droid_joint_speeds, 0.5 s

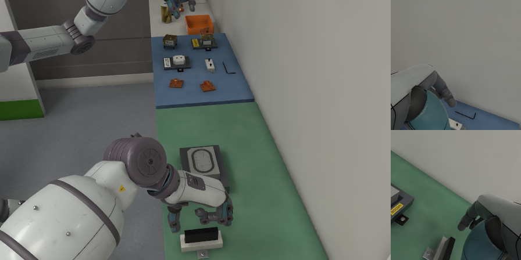R joints 133 97 -88 131 66 -72 52, 577 -479 82, 1 0 -100, 97 -25 1, 61, tips 21 2 153, 21 113 154, 8 54 93. L joints 101 41 -26 110 49 -102 71, 810 241 269, 24 -42 -87, -90 -44 -3, 34, tips 21 -21 153, 21 -95 154, 8 -55 93. Torso joints 279. Camera 392 -910 718, 29 72 -63, 93 -37 0

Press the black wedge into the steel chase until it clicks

[-0.10, 0.01, -0.06, 0.03, -0.15, 0.10, 0.08, 0.48, 0.000, 0.000, 0.000, 0.000, 0.000, 0.000, 0.000, 0.000, 0.000, 0.00, 0.00, 0.00, 0.00, 0.00, 0.00, 0.00, 0.71, 0.000, 0.000, 0.000, 0.000, 0.000, 0.000, 0.000, 0.000, 0.000, 0.000]
